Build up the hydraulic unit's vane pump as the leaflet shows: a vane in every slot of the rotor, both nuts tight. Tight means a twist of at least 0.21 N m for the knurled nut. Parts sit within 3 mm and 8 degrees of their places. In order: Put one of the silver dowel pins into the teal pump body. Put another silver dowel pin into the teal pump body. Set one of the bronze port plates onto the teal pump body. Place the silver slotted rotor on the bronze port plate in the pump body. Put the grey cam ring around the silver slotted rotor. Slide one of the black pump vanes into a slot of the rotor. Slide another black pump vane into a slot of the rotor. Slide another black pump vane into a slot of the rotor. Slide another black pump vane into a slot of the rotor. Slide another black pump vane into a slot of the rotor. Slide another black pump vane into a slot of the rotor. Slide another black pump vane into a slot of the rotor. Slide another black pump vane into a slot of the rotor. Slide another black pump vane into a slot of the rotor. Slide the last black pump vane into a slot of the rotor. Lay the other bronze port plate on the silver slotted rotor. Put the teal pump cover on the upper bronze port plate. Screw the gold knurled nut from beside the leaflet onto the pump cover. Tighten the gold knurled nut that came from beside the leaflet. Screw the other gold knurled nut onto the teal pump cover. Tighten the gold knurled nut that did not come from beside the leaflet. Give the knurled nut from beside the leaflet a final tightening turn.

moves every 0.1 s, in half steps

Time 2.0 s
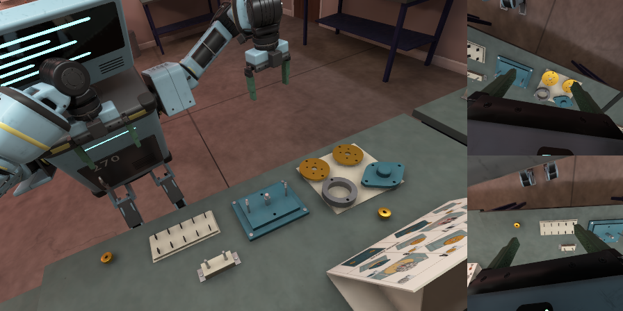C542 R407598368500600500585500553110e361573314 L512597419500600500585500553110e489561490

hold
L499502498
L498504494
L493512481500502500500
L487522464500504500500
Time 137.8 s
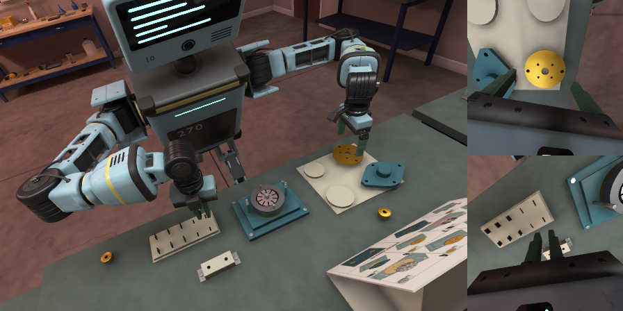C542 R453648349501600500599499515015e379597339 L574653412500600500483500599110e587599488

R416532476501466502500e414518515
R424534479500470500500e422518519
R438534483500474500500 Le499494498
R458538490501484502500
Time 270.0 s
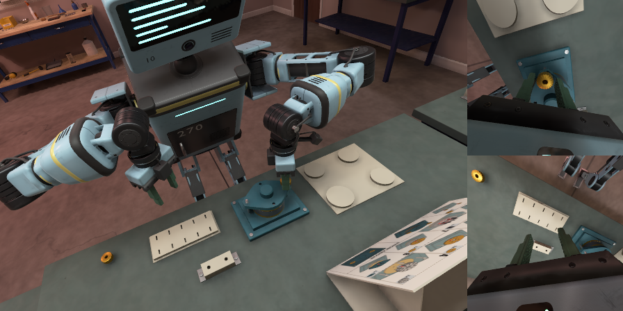C542 R435624353500600500549500587050e361589344 L515646371500600500491500400040e573589422

L500502500500400500500e498492501
L500500500500400500500e498490501
L500500500500400500500e497492499
L500498500500400500500e498490501
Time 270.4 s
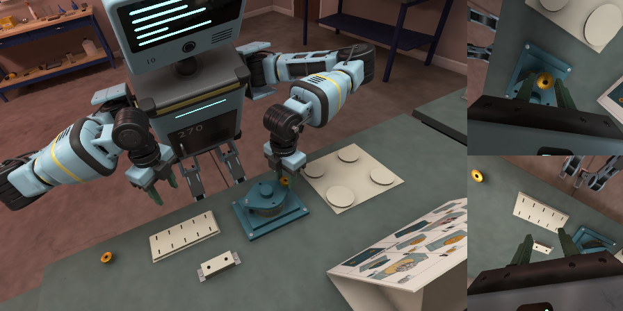C542 R435625353500600500549500587050e361589344 L515647371500600500561500421040e573587422

L500500500500400500500e497492499
L500500500501400502500e501496502
L500498500498398501500e499490503
L501504502500400500500e498490501
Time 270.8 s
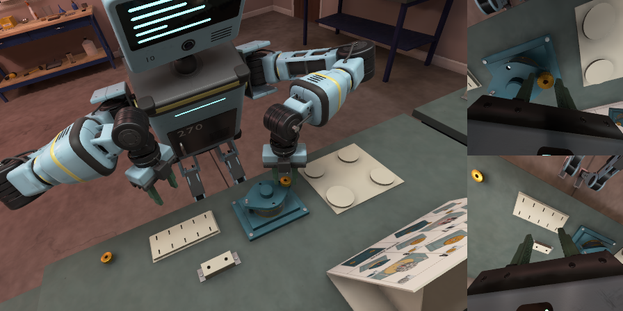C542 R435625353500600500549500587050e361589344 L515647371500600500600500494040e573586422

L500500500500400500500e498490501
L499498498500400500500e498488501
L501502502500398500500e498494501
L500498500500400500500e499490503
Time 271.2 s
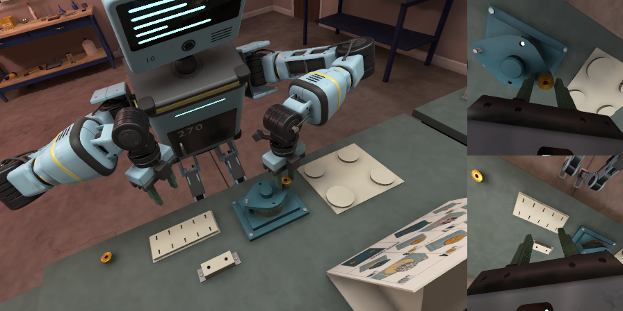C542 R435624353500600500549500587050e361589344 L515647371501600500577500564040e572583422

L500500500501400502500e499490503
L499498498500400500500e498488501
L500500500500400500500e499488503
L500502500500400500500e499488503
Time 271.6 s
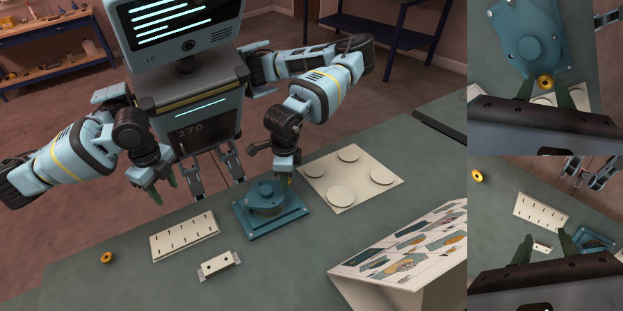C542 R435624353500600500549500587050e361589344 L515646371500600500522500598040e572581422

L500500500500410500500
L500498500500430500500
L500500500500454500500
L500500500500478500500
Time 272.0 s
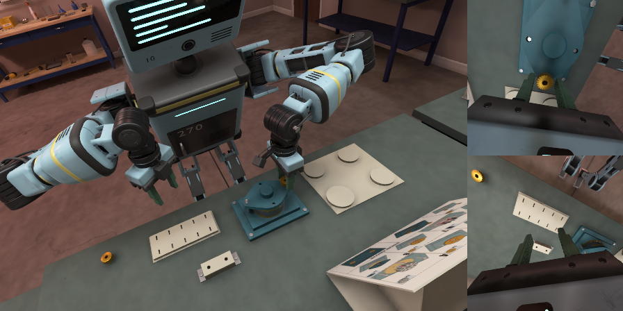C542 R435625353500600500549500587050e361589344 L515646371500600500460500592040e571580422

hold
hold
L500500500500502500460
hold
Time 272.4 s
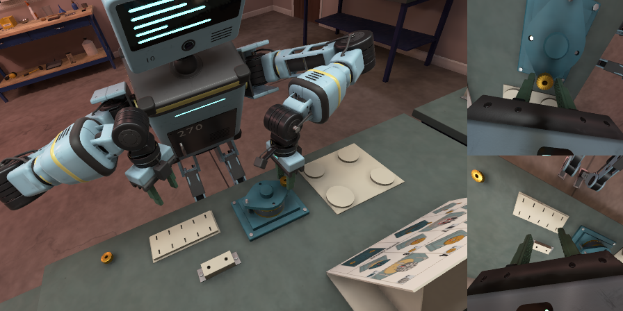C542 R435624353500600500549500587050e361589344 L515647371500600500458500591033e571580422

hold
hold
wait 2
L500500500500516500500
L500500500500536500500
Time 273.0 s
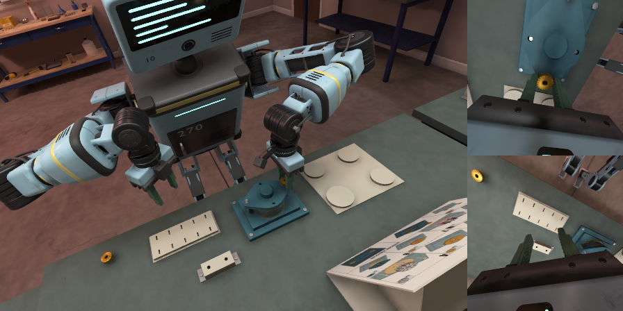C542 R435624353500600500549500587050e361589344 L515647371500600500459500591030e571580422

L500500500500556500500e500502500
L500500500500570500500e500502500
L500500500500578500500e502506499
L500500500500578500500
